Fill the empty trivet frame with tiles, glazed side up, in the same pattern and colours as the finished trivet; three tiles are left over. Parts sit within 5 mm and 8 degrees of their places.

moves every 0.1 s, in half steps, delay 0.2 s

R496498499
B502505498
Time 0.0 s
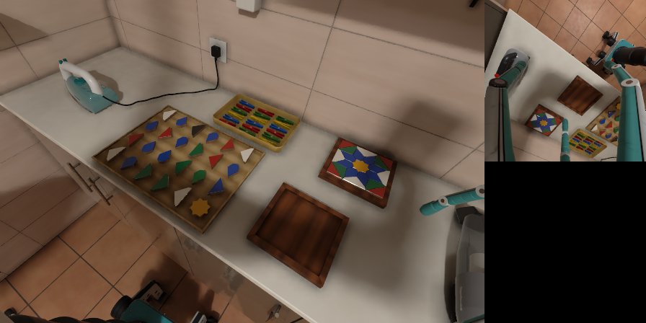C550 R574573266500600500411500545175t500404700i583548700m417548700e538509185

B506516493
B512531487
B517544482
B519551480
R484488509 B520552479
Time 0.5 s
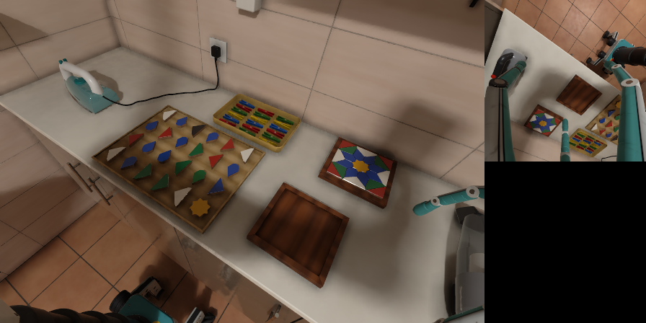C550 R569574269499600501412499548175t500404700i583548700m417548700e528508190

B518547480
B514536484
B509521491
hold
hold
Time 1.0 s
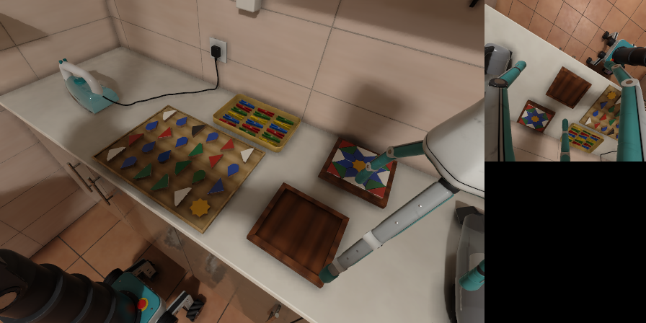C550 R550571280500600500416501554175t500404700i583548700m417548700e508509201

hold
hold
hold
hold
hold
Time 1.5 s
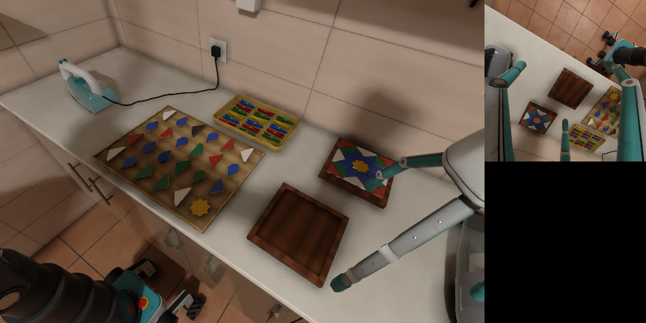C550 R554573277499600501416499554175t500404700i583548700m417548700e509509200

hold
hold
hold
B500500500
hold
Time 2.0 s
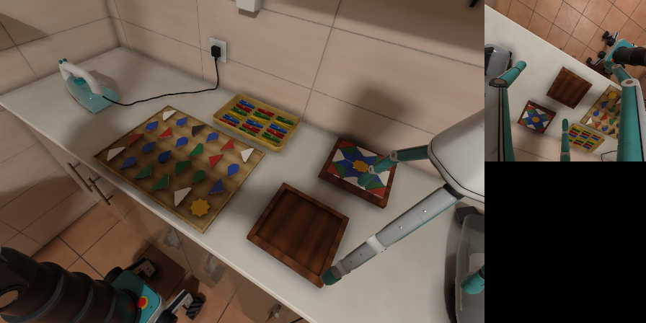C550 R552573278500600500416500554175t500404700i583548700m417548700e509509201

hold
R494496501
hold
hold
hold
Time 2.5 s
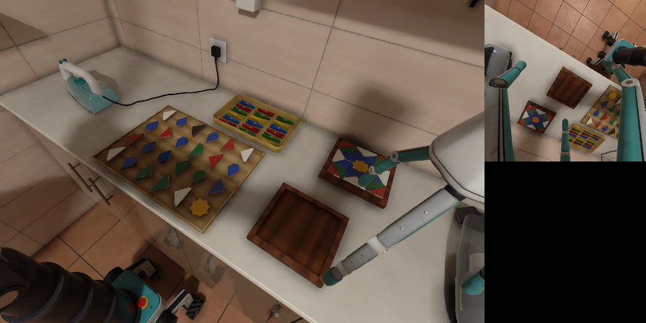C550 R552573278500600500416500554175t500404700i583548700m417548700e508509201

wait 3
R496502501
R491514502500502502500
R485534505499506504500e513534496
R476556510500508508500e519554496
R466580518500510510500e527576497
R452598529500512512500e531586506
R436612547499512514500e536600513
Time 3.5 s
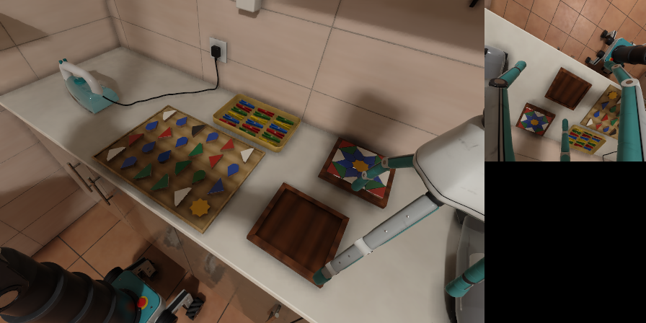C550 R550580279497600500418497556175t500404700i583548700m417548700e511516200

R421620564497510514500e541606528
R403620581498506512500e548612546
R388612597496502509500
R374600608497498506500
R365586611498496502500e543588596
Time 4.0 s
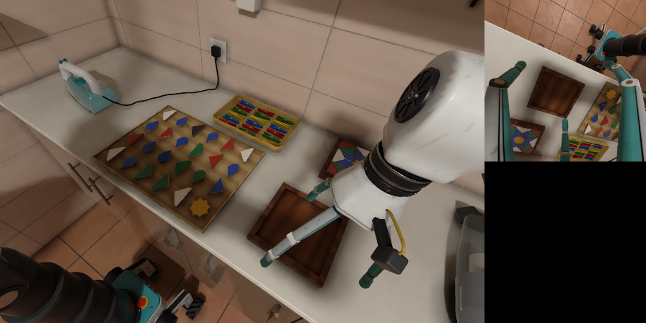C550 R534605292487599499423490563175t500404700i583548700m417548700e521540208

R361570610498492498500e539572605
R362552604501490494500e534552612
R366538595502488490500e529538615
R375528580504488489500e520528610
R388518564505488487500e515512601
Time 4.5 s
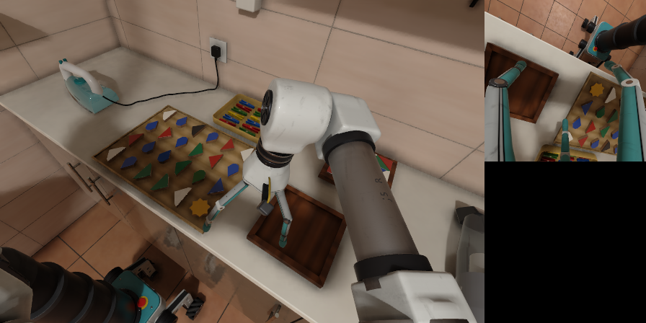C550 R502623317489599497419492558175t500404700i583548700m417548700e530557234

R405512549505488487500e509504589
R423506538504490489500e506498574
R442502528504492491500e504496556
R460500517503494494500e502494533
R478498508503496496500
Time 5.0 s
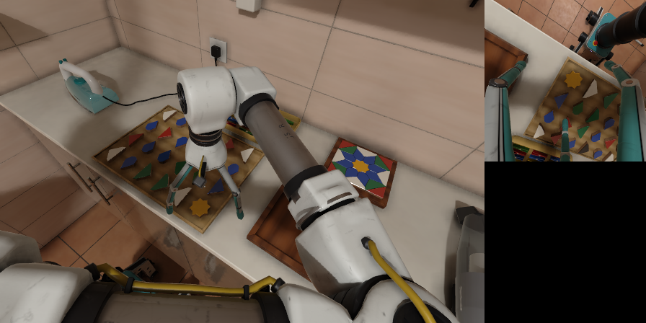C550 R484627328498600499414499552175t500404700i583548700m417548700e532559255

hold
hold
hold
R496498499
hold
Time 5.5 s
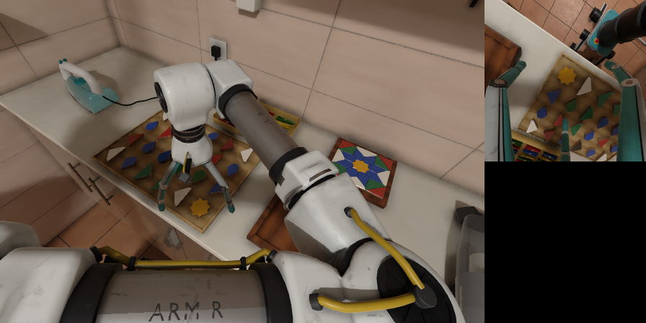C550 R481627330500600500413500550175t500404700i583548700m417548700e532558258

R494496499
R492496499
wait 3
Rt500501500i499499500m501499500
Rt500507500i494497500m506497500
Rt500512500i490494500m510494500
R496498497500502500500t500511500i490495500m510495500
